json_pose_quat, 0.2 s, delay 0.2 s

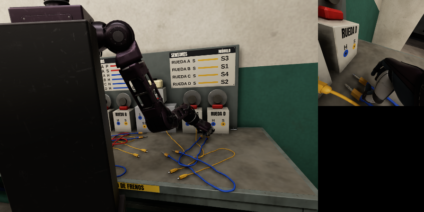R 344 -548 36, 39 -21 -90, -47 -88 0, 14, tips 14 21 91, 14 58 92, 5 36 62, -8 34 56, -18 32 50. Base. Camera -543 -204 423, 97 -11 -22, -13 -99 -7
{"arm": {"position": [0.344, -0.548, 0.036], "rotation": [0.054, 0.945, -0.236, 0.220], "gripper": 0.014, "thumb": [0.014, 0.021, 0.091], "index": [0.014, 0.058, 0.092], "middle": [0.005, 0.036, 0.062], "ring": [-0.008, 0.034, 0.056], "little": [-0.018, 0.032, 0.050]}, "base": [0.000, 0.000, 0.000]}

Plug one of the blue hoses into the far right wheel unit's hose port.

{"arm": {"position": [0.344, -0.551, 0.025], "rotation": [0.065, 0.933, -0.280, 0.216]}}
